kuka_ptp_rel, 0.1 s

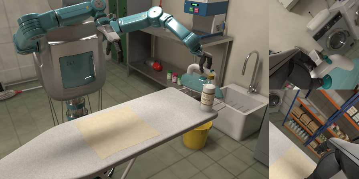R joints 123 5 -83 90 79 -96 84, 471 52 1207, 0 0 -100, 100 0 0, 96, tips 15 -12 123, 21 106 124, 4 106 125. L joints -51 131 31 67 80 -75 105, 538 600 1032, 0 9 -100, 0 -100 -9, 22, tips 16 -27 124, 21 -64 125, 5 -64 125. Torso joints 313. Camera 1356 -431 1564, -74 49 -46, 56 83 0

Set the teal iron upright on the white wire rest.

L: PTP_REL {A1 -0.52, A2 -0.24, A3 -0.10, A4 0.35, A5 -0.38, A6 0.81, A7 0.27}
L: GRIP(7.1)
